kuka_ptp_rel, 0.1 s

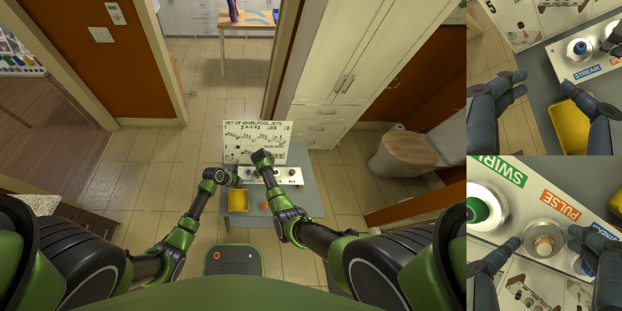R joints -12 15 65 -36 -68 -104, 573 -172 80, -3 5 -100, -59 81 6, 64, tips 0 -42 145, 12 40 146, -12 40 147. L joints -21 -3 94 35 -68 62, 519 5 152, 59 -10 -80, -43 -88 -21, 45, tips 0 32 145, 12 -31 146, -12 -31 146. Torso joints 833. Base. Camera 103 1 1005, 54 1 -84, 1 -100 0

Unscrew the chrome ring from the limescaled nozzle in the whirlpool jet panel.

R: PTP_REL {A1 0.01, A2 2.43, A3 -3.65, A4 1.05, A5 -5.94, A6 9.87}
R: GRIP(64.5)
L: GRIP(45.5)
